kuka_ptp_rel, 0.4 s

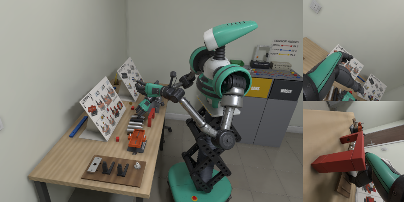R joints 6 38 -25 107 52 -35 -62, 490 -139 863, 61 -1 -79, 26 95 19, 10, tips 12 28 123, 15 62 124, 6 44 72, -10 40 64, -21 39 57. L joints 16 31 -3 129 69 -50 68, 459 77 1226, 9 -99 -10, -100 -9 -2, 96, tips 15 12 123, 21 -106 124, 4 -106 125, -13 -107 122, -28 -104 102. Torso joints 334. Base. Camera 628 1160 1686, -16 -87 -47, -99 16 3

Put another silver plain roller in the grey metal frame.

R: PTP_REL {A1 -0.93, A2 2.18, A3 3.14, A4 4.58, A5 -0.90, A6 -3.71, A7 3.25}
R: GRIP(0.0)
R: SET_middle({middle_x 0.1, middle_y 0.3, middle_z -4.3})
R: SET_ring({ring_x 0.1, ring_y 0.3, ring_z -4.4})
R: SET_little({little_x -0.4, little_y 0.8, little_z -3.2})
L: PTP_REL {A1 -0.07, A2 0.01, A3 0.02, A4 0.34, A5 -0.21, A6 -0.06, A7 0.25}
